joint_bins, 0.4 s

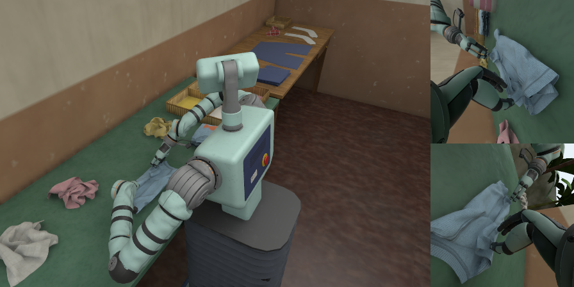R joints 63 59 -79 117 58 -36 2, 443 -92 64, 38 0 -92, 8 100 3, 27, tips 13 19 105, 18 59 105, 4 59 105. L joints 23 45 -36 119 59 -56 -31, 445 122 54, 58 0 -81, -4 100 -3, 26, tips 13 -20 104, 18 -58 105, 3 -58 105. Torso joints 251. Base. Camera -301 764 1016, 37 -71 -60, -88 -48 2

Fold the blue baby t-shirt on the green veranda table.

162 127 105 112 192 138 104 87 128 128 128 128 128 128 128 128 128 162 135 123 111 191 95 149 80 128 128 128 128 128 128 128 128 128 127 128 128 128
